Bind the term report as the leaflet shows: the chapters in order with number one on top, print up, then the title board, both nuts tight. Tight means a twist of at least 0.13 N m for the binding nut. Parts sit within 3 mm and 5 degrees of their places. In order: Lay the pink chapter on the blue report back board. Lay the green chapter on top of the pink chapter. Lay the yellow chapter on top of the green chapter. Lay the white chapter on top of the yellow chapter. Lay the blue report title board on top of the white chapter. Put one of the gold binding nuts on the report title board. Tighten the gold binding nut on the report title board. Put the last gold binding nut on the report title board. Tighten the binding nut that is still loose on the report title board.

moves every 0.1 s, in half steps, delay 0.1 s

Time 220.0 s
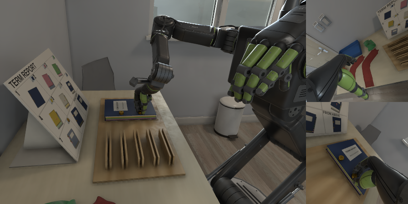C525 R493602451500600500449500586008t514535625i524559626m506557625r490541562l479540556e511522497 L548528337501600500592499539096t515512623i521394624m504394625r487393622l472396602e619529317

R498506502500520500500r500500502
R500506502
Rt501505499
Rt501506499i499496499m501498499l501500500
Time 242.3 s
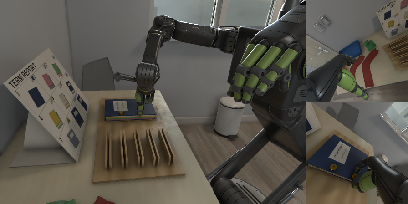C525 R492601451499600500489500599028t515525625i523568626m506569625r490540566l479539559e511522490 L548528337501600500592499539096t515512623i521394624m504394625r487393622l472396602e619529317

R503498504500404500500
R503498504500406500500
R503500504502420500500
R502500502500436500500
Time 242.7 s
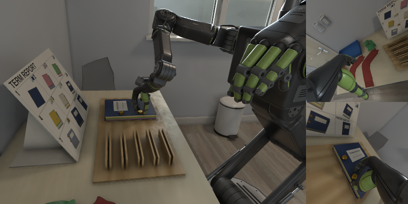C525 R492601451500600500427500569028t515525625i523568626m506569625r490540566l479539559e512516499 L548528337501600500592499539096t515512623i521394624m504394625r487393622l472396602e619529317

R500498500500462500500
R500498502
hold
hold
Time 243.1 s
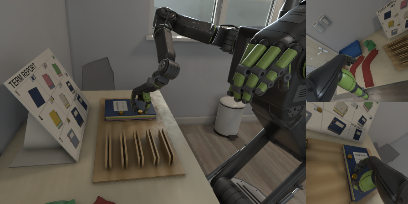C525 R492601451500600501413500550028t515525625i523568626m506569625r490540566l479539559e513514504 L548529337501600500592499539096t515512623i521394624m504394625r487393622l472396602e619529317

R501500504t500506500i500494500m500495500
R501504504
R500504502t500506500i500494500m500495500
R502504502t500506500i500494500m500495500
Rt500505500i500494500m500495500
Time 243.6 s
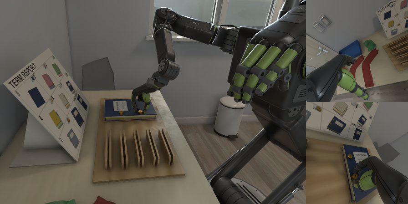C525 R492602451500600500413500550018t515531625i523563626m506564625r490540566l478539559e513514504 L548528337501600500592499539096t515512623i521394624m504394625r487393622l472396602e619529317

Rt500506500m500495500
R500504502t500506498m500498499
Rt501514495i498492497m500494497r500501498l500500498
Rt501511497m500495498r500500497l501500497
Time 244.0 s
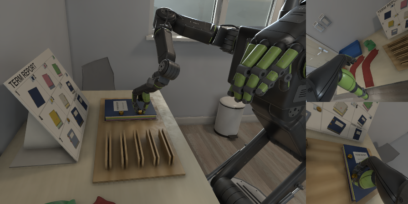C525 R492601451500600500414500550009t515535625i524559626m506559626r490540566l479539559e513514504 L548528337501600500592499539096t515512623i521394624m504394625r487393622l472396602e619529317

Rt501511497r500500497
Rt502515495i499492497m500493497r500500497l501501498
Rt503517494i498491497m500492497r500500497l501501498
Rt503515495m500493497r500500497l500500498
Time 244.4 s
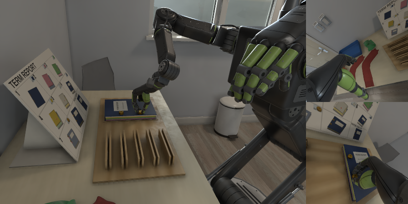C525 R492602451500600501414500550006t514537624i524557625m506558625r490540562l479540556e513515504 L548528337501600500592499539096t515512623i521394624m504394625r487393622l472396602e619529317

Rt503512496i498493498m500496498r500500497l500500498
Rt502510497i498493498m500497499r500501497l500500498
R498504502498514500500l500501498
R498504502498530500500r500501498l500501498e498504474
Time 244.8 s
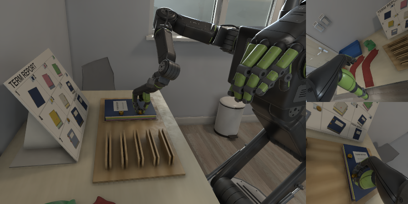C525 R492601451500600501414500550004t514538624i524558626m506556624r490540559l479540554e513515504 L548528337501600500592499539096t515512623i521394624m504394625r487393622l472396602e619529317

R498504502500526500500i498493498l500501498
Rt503508498r500501499
R498504502m501498499l500501499
Ri499495498r499501499
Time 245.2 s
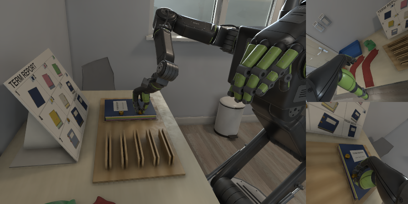C525 R492601451500600501422500563004t512538623i524557626m505557625r490541557l478541551e512515500 L548529337501600500592499539096t515512623i521394624m504394625r487393622l472396602e619529317

Rt503507499r499501499
Rt503506499r500501500
Rm500498499l501499501
Rr500500501
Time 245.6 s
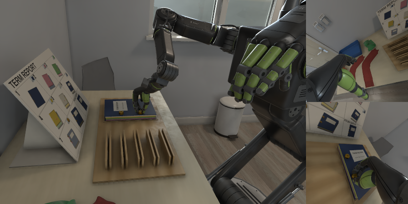C525 R492602451500600501422500563006t513537624i525558626m506557625r490543556l478542551e512515500 L548528337501600500592499539096t515512623i521394624m504394625r487393622l472396602e619529317

Rt503506498i498496498r500500502l501499501
Rt502504499i498496499m501499500r500499502l501499502
Rt502506498r500499503l501499502
Rt502509498i499495499m500496499
